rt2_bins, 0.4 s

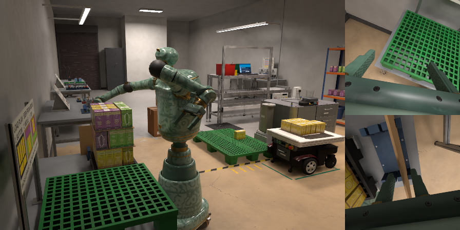R 514 -571 265, 1 0 -100, 1 -100 0, 34. L 220 559 514, 74 16 -66, 21 -98 0, 110. Base. Camera 712 1682 838, -35 -91 -22, -93 36 0

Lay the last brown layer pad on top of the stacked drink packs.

0 128 128 128 128 128 130 255 128 128 128 128 128 128 0 128 128 128
